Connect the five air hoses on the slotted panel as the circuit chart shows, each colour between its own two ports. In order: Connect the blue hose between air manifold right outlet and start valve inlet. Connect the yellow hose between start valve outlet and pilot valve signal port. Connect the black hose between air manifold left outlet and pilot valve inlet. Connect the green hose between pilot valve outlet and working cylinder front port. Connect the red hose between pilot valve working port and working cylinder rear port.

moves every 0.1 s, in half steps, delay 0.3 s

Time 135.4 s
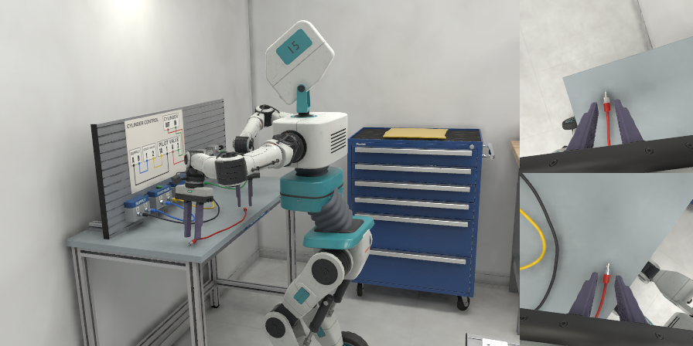C513 R477648750499598517600500509034e502562807 L434648658491599485415500553033e474576601

L500512500
R500504500
hold
R500500500500500500466 L500500500500500500467
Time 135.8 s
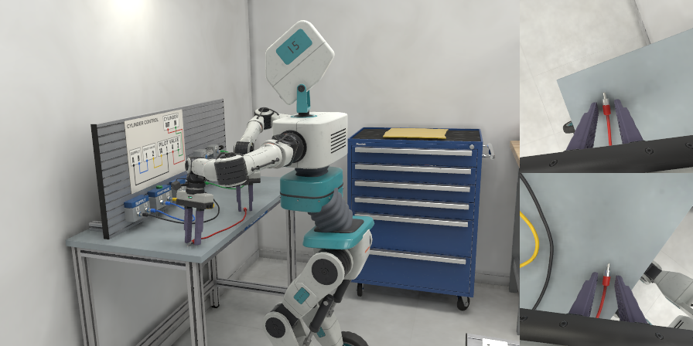C513 R478653750499598517600500510034e502565807 L434653658491598485417500556033e474577601

hold
hold
hold
hold
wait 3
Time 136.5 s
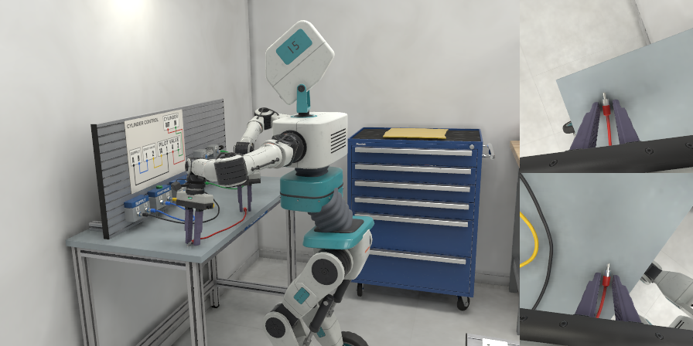C513 R478653750498598517600500510014e502565807 L434653658491598486417500556016e473577601

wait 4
R497478495500496500500 L501476506501504502500
R495452491501492502500 L504452516502510503500
R491440496501490502500 L509440532500514504500
R486440508499486503500 L508442551500518504500
R481452531499482503500 L502456577501524506500
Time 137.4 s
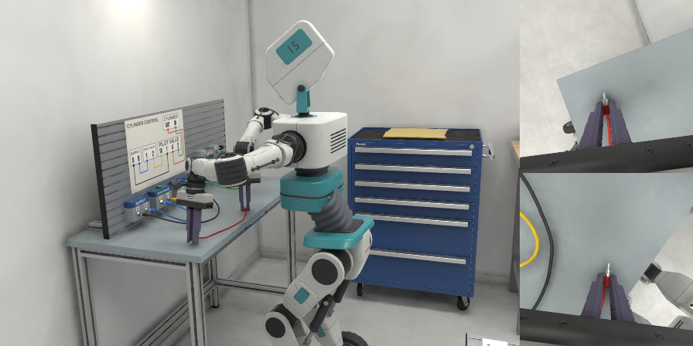C513 R477651750498598517599500511013e502564807 L434651658490598486418500557013e474577601

R480468550499478503500e528478542 L500472597504526507500e434450554
R480476557501478502500 L500482606504528507500e431440564
R481476559501478502500 L501482607505528509500e435450571
R478474558499478503500 L501484607507528508500e442458576
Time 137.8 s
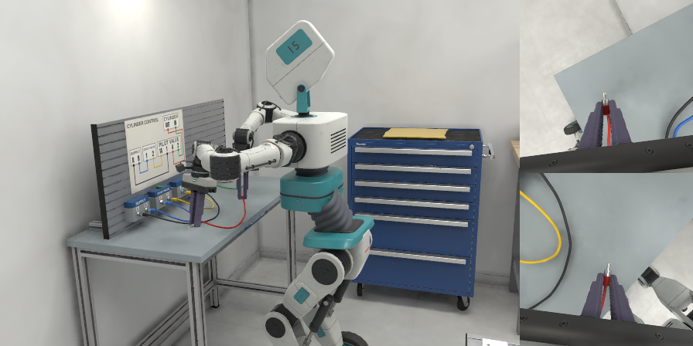C513 R475639752494598517598502522013e505557810 L436639670484598489427496568013e467572605

R478476558499478503500 L501488607506528506500
R479478560499478503500 L499490608506530506500
R477476561500476504500 L500492610508530507500
R477474561500476504500 L500494610508528507500
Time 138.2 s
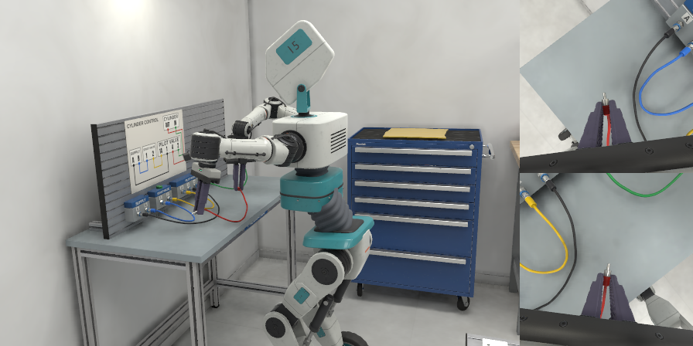C513 R471634764490598516593504536013e513555820 L436635690477597494441491580013e453560622

R479474560499478503500 L500498610508528507500e473482582
R479476560501478502500 L499500611508528507500e477486577
R479476560501478502500 L499498611510528506500e483494579
R477474561499478503500 L500498610509530504500
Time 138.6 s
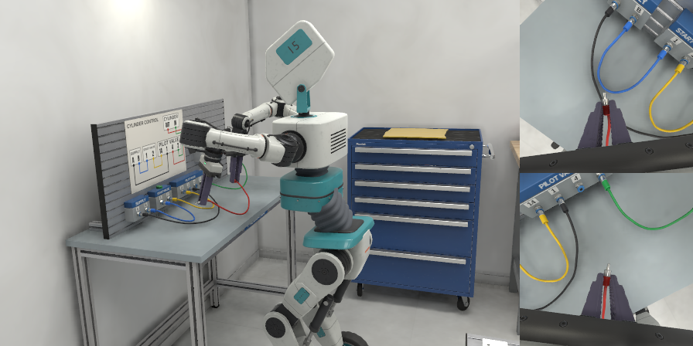C513 R466628779484598512584507554013e522555830 L437633717472596505463484592013e444555641

R477476561498478504500 L499498611510530506500
R479476560499476503500 L499500611510528506500
R479476560499476503500 L498500609509528504500
R479476560499478503500 L498502609511528503500
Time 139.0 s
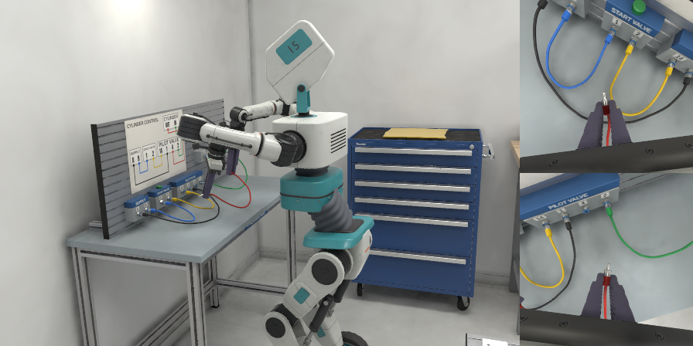C513 R461622793481598509573508568013e531555837 L438633742471594517485478596013e440553660

R479476560499478503500 L498506609511528503500e501516564
R479474560499478503500 L498510609511528503500
R479474560499478503500 L498514607511528503500
R475478558499478503500 L495516604511526503500
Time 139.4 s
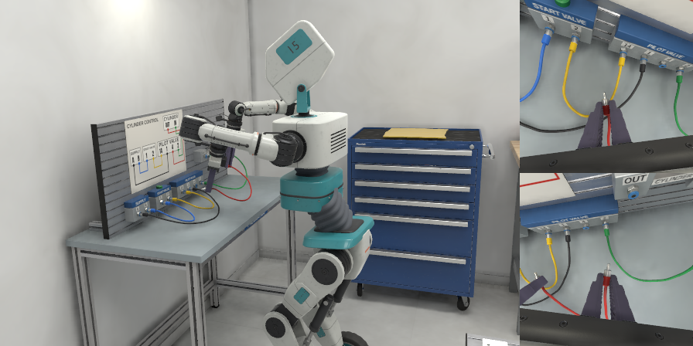C513 R457617806478597503560511580013e537557841 L439633767473592529506472596013e439556676

R472482555499480503500 L488516596511524503500
R465492543498486501500 L473516570508518502500
R457500529500492500500 L458514544505510502500
R456504520501496502500 L452510525
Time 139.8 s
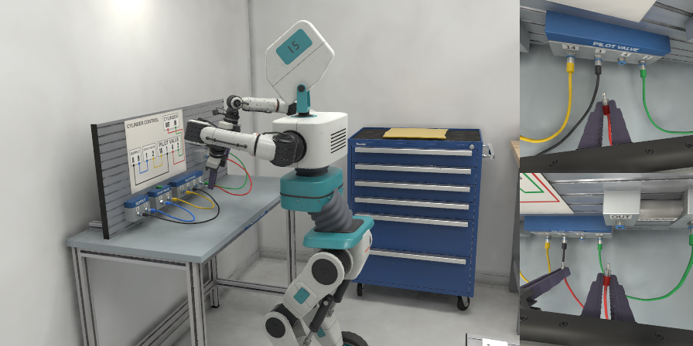C513 R453612818476597499547512588013e540558842 L440636788479590539524466591013e441562691

R462506514 L460508515
R480504509 L476502507
hold
R500500500 L499500498
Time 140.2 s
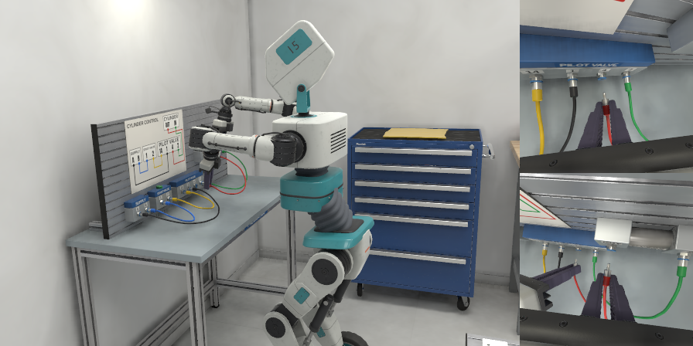C513 R445610827476597495538514591013e534559840 L434639802483588545534462586013e443568698

hold
hold
L500500500500502500500
R498498501 L497500502
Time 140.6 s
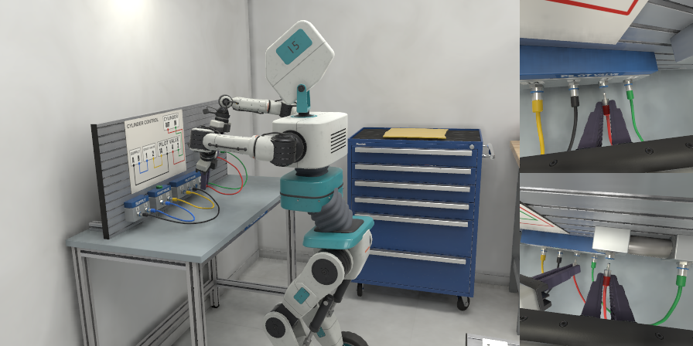C513 R441611829475597495538514592013e532560839 L430640803483587545534462586013e443569699

R494498501 L493500504
R494500501 L493500504
R495500503 L493500504
R493500504 L491500505
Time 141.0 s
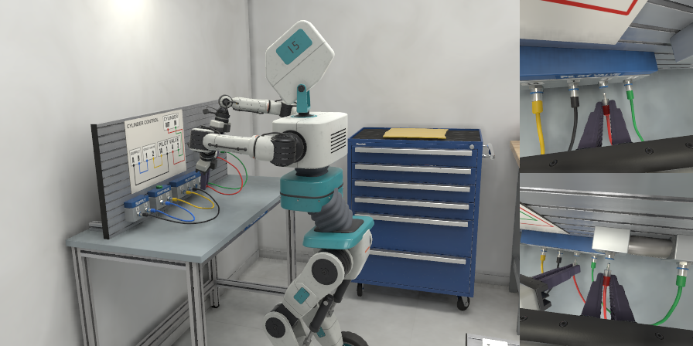C513 R441611829475597495538514592013e531560838 L430640804483587546535462586013e443569699

R490500503 L490500506
R489500504 L490498503
R489500504 L489498504
R487500505 L485498506
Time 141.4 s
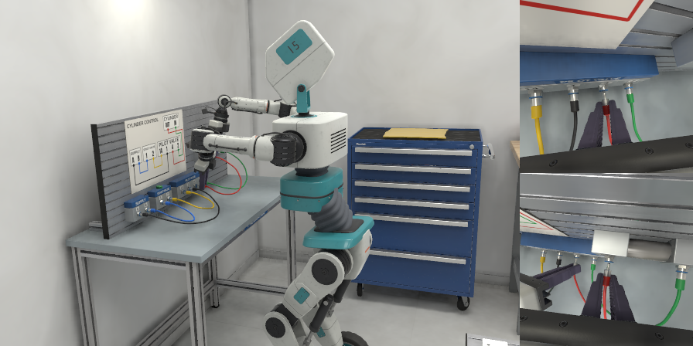C513 R440611829475597495538514592013e530560838 L428640805483587546535462586013e444570700

R484500504 L485498506
R484500504 L482498508
R482500505 L482498508
R479500507 L480498509
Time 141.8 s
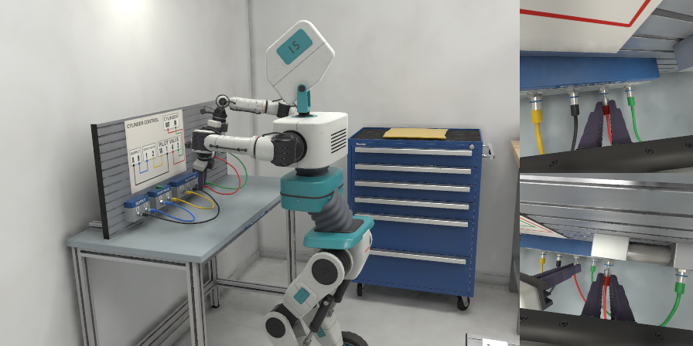C513 R439611830476597495538514592013e528560836 L427640805484588545535463586013e444571701

R475500509 L475498509
R471502510 L472498511
R477502508 L470498512
R475502509 L475498509503498505500
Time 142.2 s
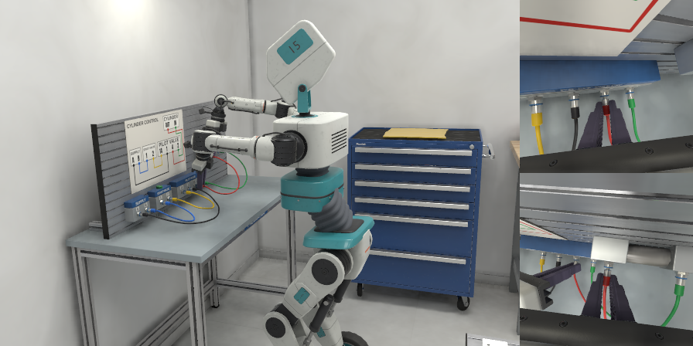C513 R438611830478597495538514592013e526560834 L426640805484588544535463586013e445571702

hold
hold
R482502505501500506500 L483498507504500502500
R490500503500500504500 L490498503503500501500
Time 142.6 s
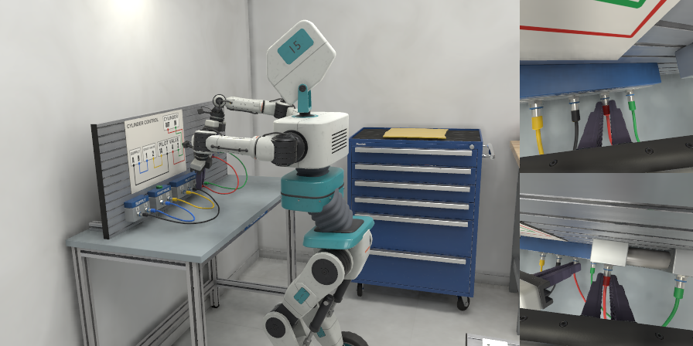C513 R437611831479598494538514592013e524560833 L425640806485589544535463586013e445572703

R497500502501500502500 L497500502503500501500
R500500500500500500500 L500500500502500499500
R502500499 L502500499
hold
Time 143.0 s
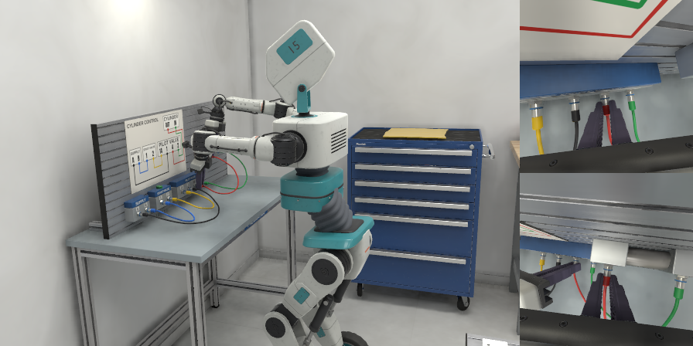C513 R437611831479598494537514592013e525560834 L425640806485588544535463586013e445572702

hold
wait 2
R500500500499500498515 L500500500500500500515
R498500501
L500500500
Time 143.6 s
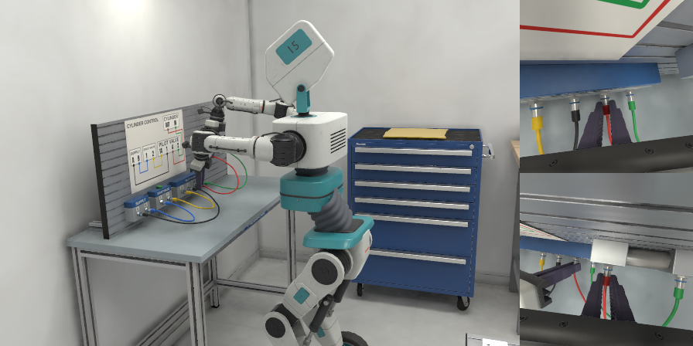C513 R437611831478597494537514592013e525560834 L425640806486588545535462586013e444572701

hold
hold
hold
hold
